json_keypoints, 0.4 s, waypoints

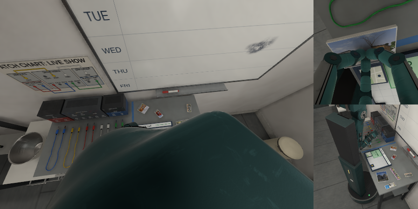R 262 79 904, -4 14 -99, 12 -98 -15, 4, tips 0 -9 151, 8 5 151, -12 7 153. Base. Head -39 63. Camera 79 -40 1686, 36 -29 -89, -63 -78 0
{"arm": {"points": [266.5, 62.3, 1022.9, 260.6, 91.4, 906.0, 263.4, 67.5, 902.5], "thumb": [0.0, -9.0, 151.2], "index": [7.9, 4.6, 151.3], "middle": [-11.6, 6.7, 152.8]}, "base": [0.0, 0.0, 0.000], "head": [-0.681, 1.092]}

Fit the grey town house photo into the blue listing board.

{"arm": {"points": [237.9, -9.5, 1025.4, 235.9, 38.4, 911.6, 211.5, -13.8, 904.9], "thumb": [-1.0, 19.1, 132.2], "index": [-28.1, -12.5, 118.3], "middle": [28.4, -16.3, 113.8]}}
